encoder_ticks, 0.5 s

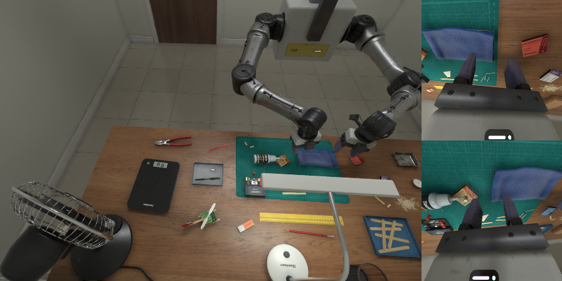R joints 83 22 -80 72 86 -89 37, 632 -94 85, 0 13 -99, -21 97 13, 43. L joints 81 20 -78 71 84 -91 37, 633 88 84, 0 -12 -99, 22 97 -12, 57. Torso joints 168. Base. Camera 1105 -439 811, -56 -4 -83, -6 100 -1
2987,2293,1139,2868,3024,1035,2473,43,2974,2277,1162,2856,3003,1015,2466,57,168,0,0,2048

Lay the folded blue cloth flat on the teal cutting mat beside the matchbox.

3031,2319,1137,2880,3061,1004,2274,70,3007,2305,1179,2873,3028,981,2268,70,167,0,0,2048
